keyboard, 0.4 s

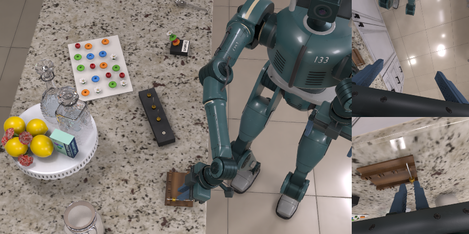R 24 1471 718, -56 83 4, -6 0 -100, 17. L 410 1173 726, 0 100 0, 84 0 -54, 110. Base. Camera 1526, 0 83 56, 100 0 0

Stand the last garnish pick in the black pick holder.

R> f2 s3 j1
